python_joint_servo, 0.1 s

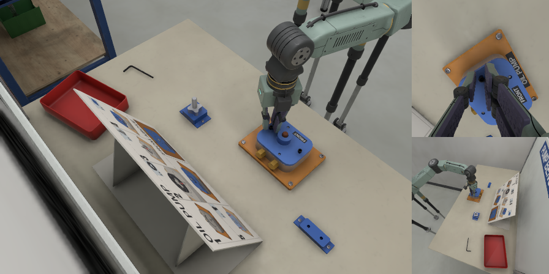R joints -69 106 87 79 -105 -96 -69, 738 273 77, 0 0 -100, -85 53 0, 13. Torso joints 618. Base. Camera 1191 578 766, -36 -45 -82, -78 63 -1
arm.servo_j([-1.209, 1.852, 1.519, 1.387, -1.841, -1.669, -1.211])
arm.gripper.move(0.013)
torso.move(0.618)
base.move(0.000, 0.000, 0.000)

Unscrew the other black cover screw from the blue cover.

arm.servo_j([-1.209, 1.826, 1.488, 1.386, -1.811, -1.695, -0.712])
